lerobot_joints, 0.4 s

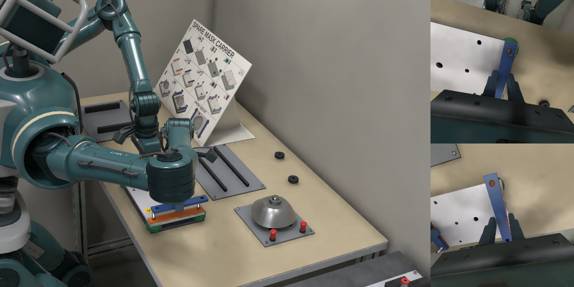R joints 115 61 -118 132 -86 77 68, 339 -227 68, 1 0 -100, 0 -100 0, 27. L joints 119 2 -121 110 -69 55 94, 331 -27 44, 1 0 -100, 0 100 0, 21. Torso joints 352. Base. Camera -194 -1403 1002, 41 76 -50, 90 -44 6
{"right_j1.pos": 114.6, "right_j2.pos": 60.6, "right_j3.pos": -117.8, "right_j4.pos": 131.5, "right_j5.pos": -85.5, "right_j6.pos": 77.5, "right_j7.pos": 67.7, "right_grip.pos": 25, "left_j1.pos": 119.2, "left_j2.pos": 1.8, "left_j3.pos": -121.0, "left_j4.pos": 110.4, "left_j5.pos": -68.5, "left_j6.pos": 54.9, "left_j7.pos": 93.6, "left_grip.pos": 19, "t1.pos": 352.1, "forward.pos": 0.0, "left.pos": 0.0, "turn_left.pos": 0.0}

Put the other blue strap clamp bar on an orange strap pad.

{"right_j1.pos": 114.5, "right_j2.pos": 60.5, "right_j3.pos": -117.7, "right_j4.pos": 131.3, "right_j5.pos": -85.5, "right_j6.pos": 77.5, "right_j7.pos": 67.7, "right_grip.pos": 0, "left_j1.pos": 119.0, "left_j2.pos": 1.7, "left_j3.pos": -121.2, "left_j4.pos": 110.3, "left_j5.pos": -68.6, "left_j6.pos": 54.7, "left_j7.pos": 93.5, "left_grip.pos": 0, "t1.pos": 351.9, "forward.pos": 0.0, "left.pos": 0.0, "turn_left.pos": 0.0}
